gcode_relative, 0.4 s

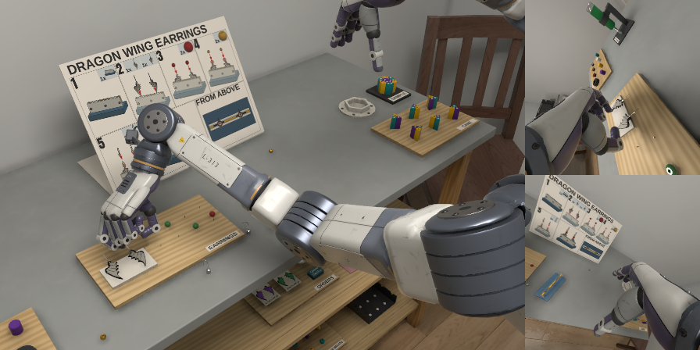R 519 42 341, 0 0 -100, 100 0 0, 96, tips 15 -12 123, 21 106 124, 4 106 125, -13 107 122, -28 104 102. L 549 476 49, -33 -2 -94, 20 -98 -5, 18, tips 16 -23 106, 17 -69 107, 6 -43 74, -10 -40 66, -21 -39 60. Base. Camera -148 599 715, 70 -39 -60, -48 -88 0

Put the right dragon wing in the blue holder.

T2 G91 G1 X0.5 Y0.8 Z-9.0 A0.0 B0.0 C0.0 S17.3
T2 M100 (thumb) 0.3 -1.5 0.6
T2 M100 (middle) 0.0 -1.0 -0.2
